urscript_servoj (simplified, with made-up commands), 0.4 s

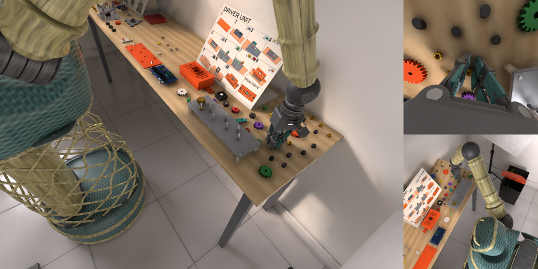R joints 137 24 -23 103 0 -30 85, 639 -588 20, 0 0 -100, -89 46 0, 14. Torso joints 562. Base. Camera 128 -789 568, 42 50 -75, 81 -58 7
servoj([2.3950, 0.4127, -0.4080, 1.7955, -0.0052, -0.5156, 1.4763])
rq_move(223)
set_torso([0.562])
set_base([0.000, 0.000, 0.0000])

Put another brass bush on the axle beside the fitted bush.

servoj([2.4229, 0.4062, -0.4109, 1.8106, -0.0222, -0.5264, 1.4629])
rq_move(255)
set_base([0.000, 0.000, -0.0005])
